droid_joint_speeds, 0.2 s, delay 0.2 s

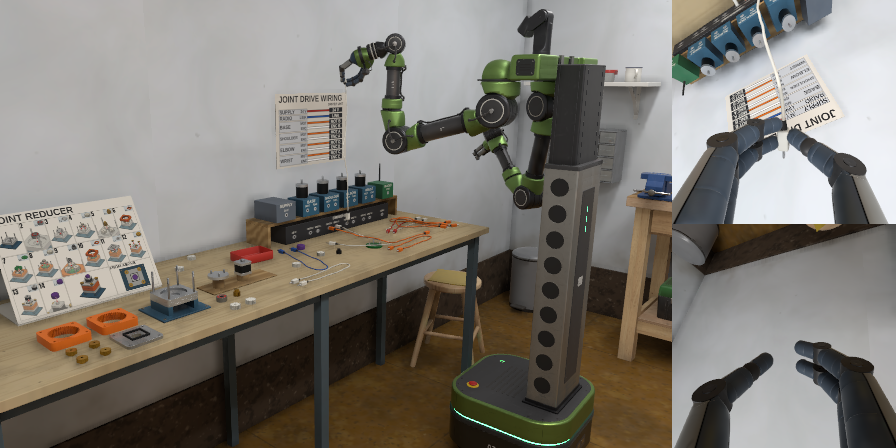R joints 23 3 138 -46 -80 -98, 492 -495 1092, 69 -41 -59, 34 91 -23, 23, tips 0 -20 145, 12 20 146, -12 20 146. L joints 10 66 116 -22 -109 -139, 652 334 1439, 73 -6 -68, 40 84 36, 6, tips 0 12 144, 12 -11 146, -12 -12 147. Torso joints 599. Base. Camera -833 2149 1443, 63 -74 -24, -76 -65 0

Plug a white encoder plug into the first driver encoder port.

[0.00, 0.00, 0.00, 0.00, 0.00, 0.00, 0.81, 0.000, 0.000, 0.000, 0.000, 0.000, 0.000, 0.000, 0.000, 0.000, -0.20, 0.00, 0.01, -0.21, 0.00, -0.01, 1.00, 0.000, 0.000, 0.000, 0.000, 0.000, 0.000, 0.000, 0.000, 0.000, 0.000, 0.000, 0.000, 0.00]
